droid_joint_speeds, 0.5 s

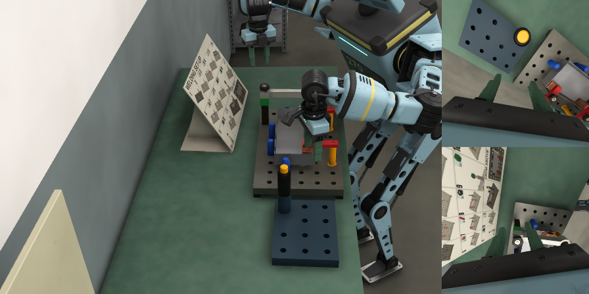R joints 138 35 -89 104 -69 98 -12, 458 -138 257, 0 1 -100, -99 13 0, 40. L joints 126 53 -81 83 95 -107 21, 549 376 229, 0 -1 -100, -17 -99 1, 58. Torso joints 409. Base. Camera 1217 1446 1165, -28 -76 -59, -92 39 -7

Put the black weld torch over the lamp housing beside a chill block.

[-0.02, 0.65, 0.08, 0.34, -0.02, 0.17, -0.75, 0.64, 0.03, -0.53, -0.12, -0.93, -0.10, 0.08, -0.57, 0.47, 0.000, 0.000, 0.000, 0.000]
